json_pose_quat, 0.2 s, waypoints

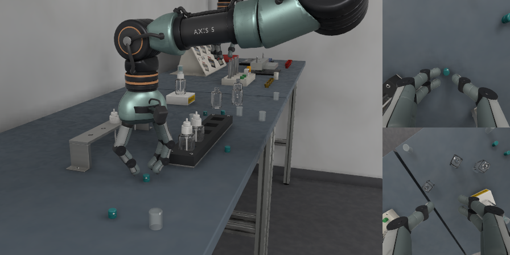R 557 -330 1013, 0 0 -100, 31 95 0, 45, tips 0 -32 145, 12 30 146, -12 30 147. L 415 417 880, 0 0 -100, 58 82 0, 21, tips 0 20 145, 12 -19 146, -12 -18 146. Base. Camera 20 1018 1164, 43 -86 -28, -90 -44 0
{"right": {"position": [0.557, -0.330, 1.013], "rotation": [0.000, -0.156, -0.988, 0.002], "gripper": 0.045, "thumb": [0.000, -0.032, 0.145], "index": [0.012, 0.030, 0.146], "middle": [-0.012, 0.030, 0.147]}, "left": {"position": [0.415, 0.417, 0.880], "rotation": [0.000, -0.303, -0.953, 0.002], "gripper": 0.021, "thumb": [0.000, 0.020, 0.145], "index": [0.012, -0.019, 0.146], "middle": [-0.012, -0.018, 0.146]}, "base": [0.000, 0.000, 0.000]}

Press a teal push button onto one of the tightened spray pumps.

{"left": {"position": [0.415, 0.417, 0.869], "rotation": [-0.002, -0.303, -0.953, -0.001], "gripper": 0.022, "thumb": [0.000, 0.019, 0.145], "index": [0.012, -0.020, 0.147], "middle": [-0.012, -0.019, 0.146]}}
